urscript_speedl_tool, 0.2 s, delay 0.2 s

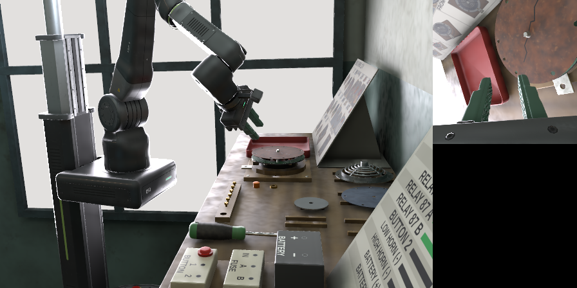R 96 262 1259, 50 70 51, -34 70 -63, 30. Base. Camera 378, -1 23 97, 100 4 0

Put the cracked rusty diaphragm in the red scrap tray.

speedl(in_tool([-0.040, 0.063, -0.023, 0.46, 1.24, 0.98]), a=5)
rq_move(184)
set_base([0.000, 0.000, 0.00])
